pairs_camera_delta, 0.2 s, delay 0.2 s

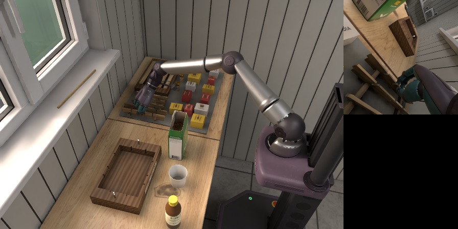R -154 -19 1479, -40 57 72, -28 67 -69, 0, tips 15 41 123, 24 56 125, 6 56 124, -9 40 62, -21 39 56. Base. Camera 1052, -1 -72 -69

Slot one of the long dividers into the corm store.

position x=+0 y=-10 z=-9 thumb thumb_x=+1 thumb_y=+10 thumb_z=-3 index index_x=-1 index_y=-5 index_z=-2 middle middle_x=-1 middle_y=-6 middle_z=-2 ring ring_x=-1 ring_y=+0 ring_z=-4 little little_x=+0 little_y=+0 little_z=-3 | base forward=+0 left=+0 turn_left=+0.0
